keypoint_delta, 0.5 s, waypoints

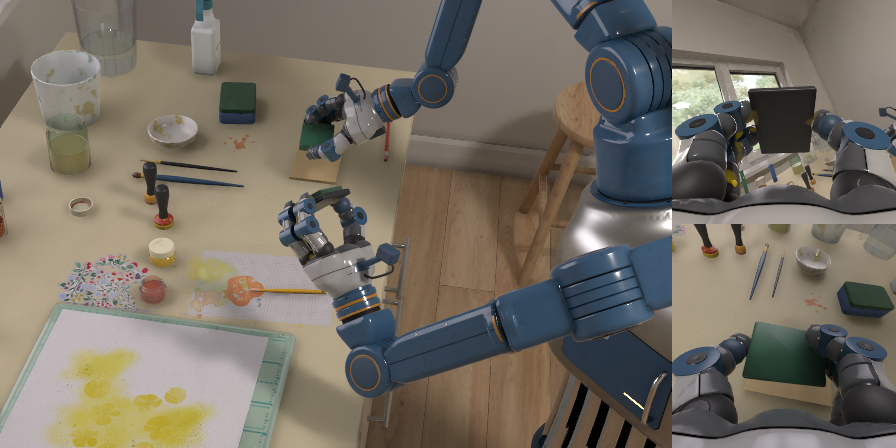R 21 1066 1562, -84 54 6, 0 -10 99, 58, tips 0 -42 116, 15 29 115, -15 48 117. L 22 904 1150, -38 -63 68, 67 31 67, 49, tips 0 36 116, 15 -35 117, -16 -36 117. Camera 1142, 3 63 78, 100 -5 0

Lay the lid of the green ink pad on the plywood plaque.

R499540509498499537505495506t500512498i500499499m502479497 L500500500491495491509504509t500487496i500512496m500512496
